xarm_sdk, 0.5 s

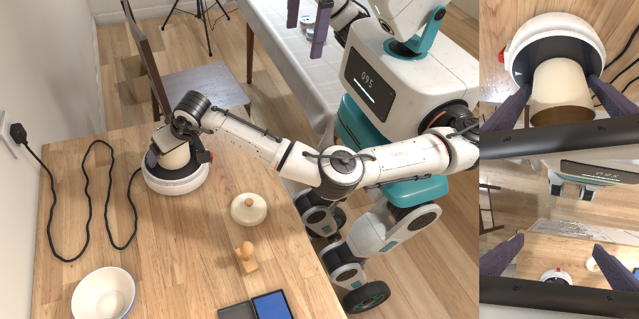R 293 -84 1237, 0 0 -100, 0 100 0, 128. L 642 -60 985, 21 -46 -86, 91 41 0, 111. Camera 664 619 1689, -20 -63 -75, -96 30 0
right.set_servo_cartesian([292.8, -83.6, 1237.2, 179.9, 0.1, 179.9])
right.set_gripper_position(850)
left.set_servo_cartesian([641.7, -60.3, 984.8, -180.0, 30.4, 114.4])
left.set_gripper_position(736)

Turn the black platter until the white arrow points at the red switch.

right.set_servo_cartesian([293.2, -83.7, 1237.1, 179.8, 0.0, 179.9])
left.set_servo_cartesian([640.6, -60.7, 980.8, -180.4, 30.0, 109.8])
left.set_gripper_position(738)
